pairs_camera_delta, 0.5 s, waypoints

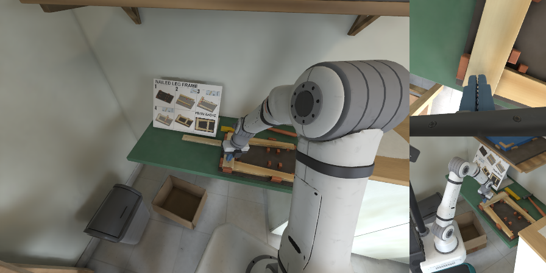R 119 108 740, -17 63 76, 97 -1 22, 2. Base. Head 29 47. Camera 1508, 0 -68 -73

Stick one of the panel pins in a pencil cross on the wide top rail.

position x=+0 y=+0 z=+2 rotation rx=+1.5 ry=+6.4 rz=-6.4 grip=-2 | base forward=+0 left=+0 turn_left=+0.0 | head pan=+0.1 tilt=+0.0
